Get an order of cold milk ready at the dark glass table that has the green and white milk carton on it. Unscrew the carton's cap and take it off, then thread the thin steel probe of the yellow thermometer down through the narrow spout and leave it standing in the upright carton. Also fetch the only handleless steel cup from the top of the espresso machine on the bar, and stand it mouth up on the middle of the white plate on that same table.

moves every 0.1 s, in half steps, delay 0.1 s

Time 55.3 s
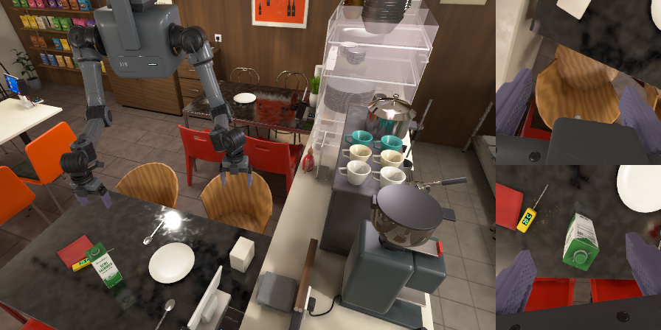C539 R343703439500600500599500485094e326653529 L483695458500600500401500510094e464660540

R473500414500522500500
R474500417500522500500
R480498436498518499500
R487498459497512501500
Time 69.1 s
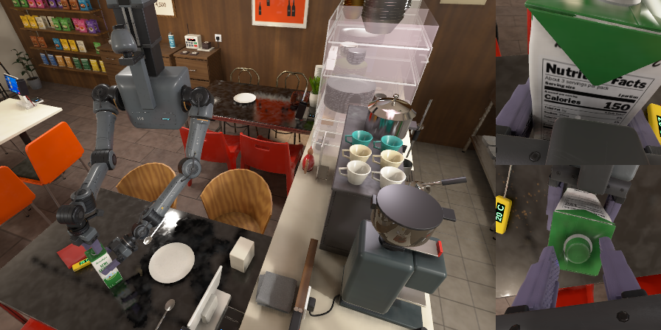C539 R336743415500600501594500465043e326696504 L333770411432526432429499570072e423715511

R498512499
hold
hold
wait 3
R499500502
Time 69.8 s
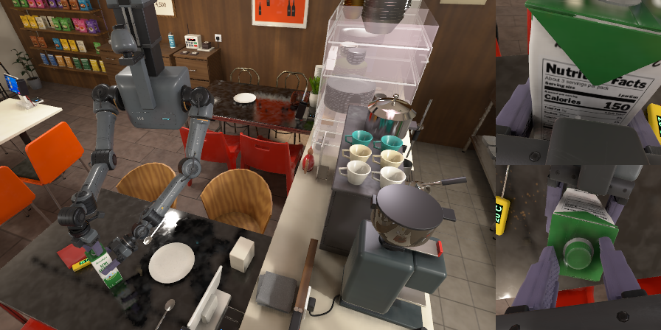C539 R336745415500600501594500465043e326696504 L333770411432526432429499570072e423715511

hold
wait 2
R500500500500500500492
hold
R501500498
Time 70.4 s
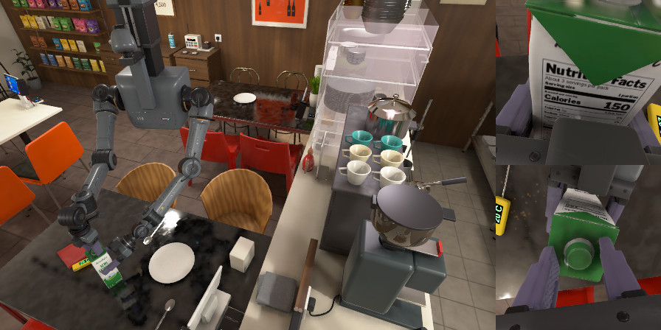C539 R336745415500600501594500465043e326697505 L333770411432526432429499570072e423715511

hold
R500500500500500500464
hold
hold
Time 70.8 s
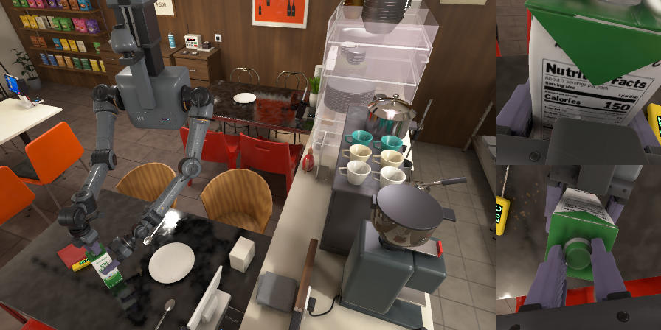C539 R336745415500600501594500465026e326696504 L333770411432526432429499570072e423715511

hold
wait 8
R500500500500490500500
R500500500500474500500
R500500500500462500500
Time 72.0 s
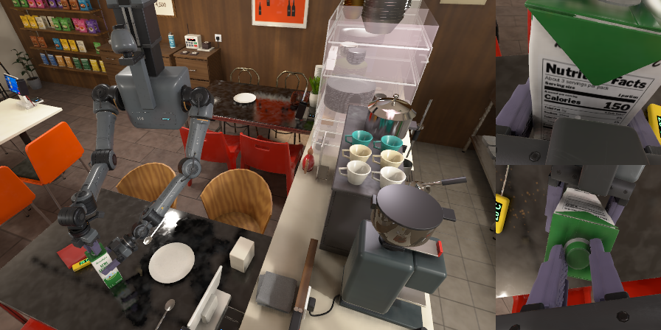C539 R336745415501600501596500473026e326696505 L333770411432526431429499570072e423715511

R500500500500458500500
R500500500500458500500
R500500500500460500500
R500500500500460500500
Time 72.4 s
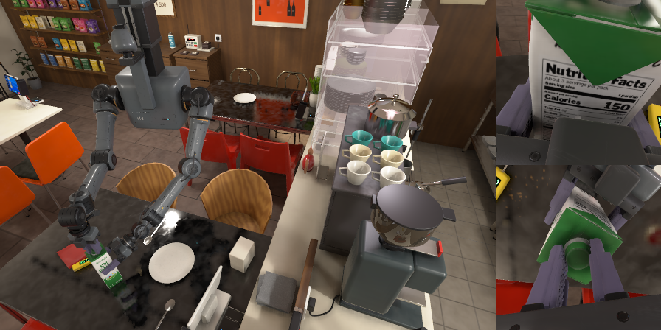C539 R336745415500600501600500500026e326697505 L333770411432526431429499570072e423715511

R500500500500460500500
R500500500500460500500
R500500500500460500500
R500500500500460500500
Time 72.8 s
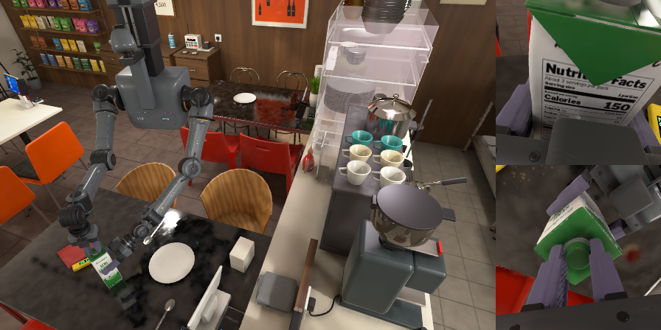C539 R336745415500600501594500535026e325697504 L333770411432526431429499570072e423715511

R500500500498460499500
R500500500498460499500
R500500500500464500500
R500500500500478500500
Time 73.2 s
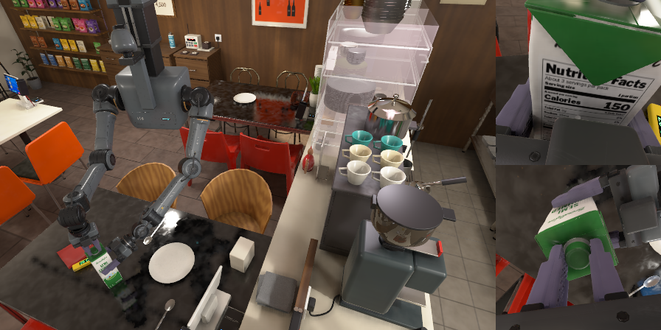C539 R336745415500600501579500561026e325696504 L333770411432526431429499570072e423715511

hold
hold
R500500500500494500500
R500500500500460500500
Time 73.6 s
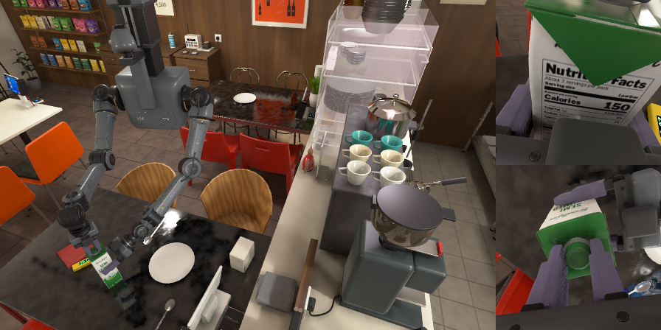C539 R336745415500600500576500565026e325696504 L333770411432526431429499570072e423715511

R500500500500422500500
R500500500500408500500
R500500500500406500500
R500500500500402500500
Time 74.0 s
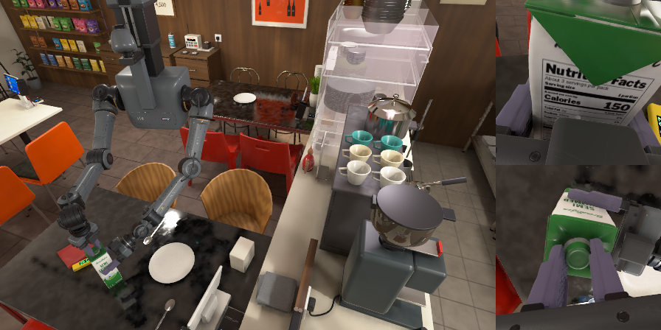C539 R336744415499600500521500598026e323693502 L333770411432526431429499570072e423715511

R500500500501396498500
R500500500501392498500
R500500500498388499500
R502500501500386500500
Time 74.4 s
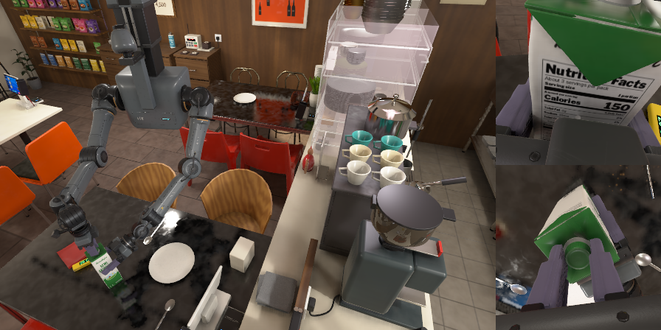C539 R336744415500600500451500587026e321687499 L332770411432526432429499570072e423715511

R502500501501386498500
R502500501501388498500
R501500503500388500500
R501500503501386498500
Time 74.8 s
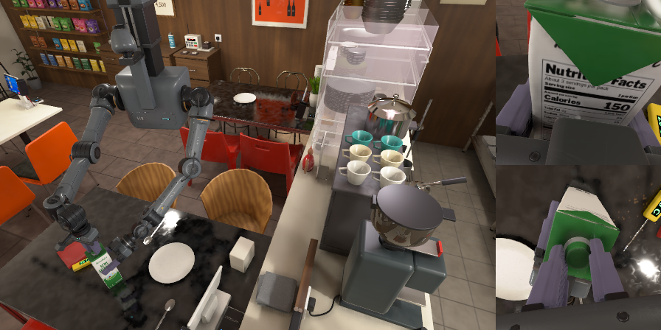C539 R336744415500600500401500517026e318678495 L333770411432526432429499570072e423715511

R500500500501388498500
R500500500500422500500
R501500503500468500500
hold
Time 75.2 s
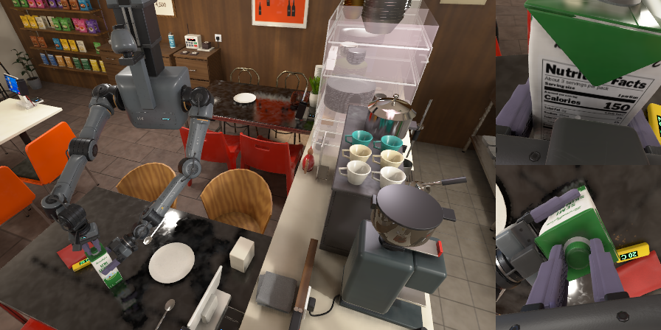C539 R336744415500600499413500452026e318672493 L333770411432526431429499570072e423715511

hold
R500498500500500500500
R500496500
hold
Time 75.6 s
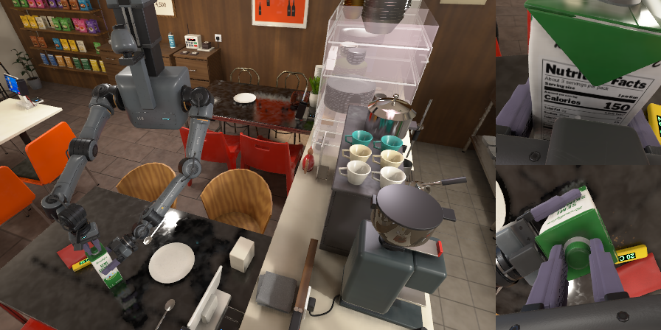C539 R336744415500600499413499450026e318672493 L333770411432526431429499570072e423715511

hold
R500500500500500500515
hold
hold
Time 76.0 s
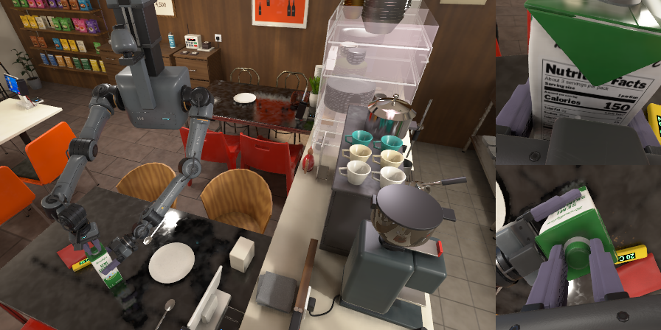C539 R336744415500600499413499450026e317672493 L333770411432526432429499570072e423715511

hold
hold
hold
hold
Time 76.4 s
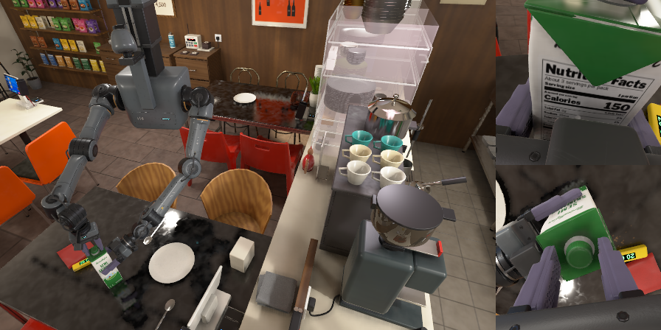C539 R336744415500600499413500450041e317672493 L333770411432526432429499570072e423715511

hold
hold
hold
R501500498
